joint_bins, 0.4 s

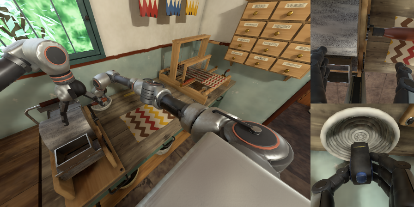R joints 78 10 -67 31 -116 52 94, 877 -118 978, 59 17 -79, -26 96 0, 27, tips 0 -24 145, 23 20 147, 0 20 146, -23 20 146. L joints 92 7 -71 70 -95 109 -28, 559 -17 1141, 0 0 -100, 0 -100 0, 126, tips 0 76 145, 23 -74 147, 0 -74 147, -23 -74 147. Torso joints 730. Base. Head -40 42. Camera 115 -52 1467, 58 -48 -66, -64 -77 0

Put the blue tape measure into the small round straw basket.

127 126 128 123 128 125 125 23 128 128 128 128 128 128 128 128 128 128 128 128 128 128 128 128 128 128 128 255 128 128 128 128 128 128 128 128 128 128 128 128 128 128 128 128 128 128
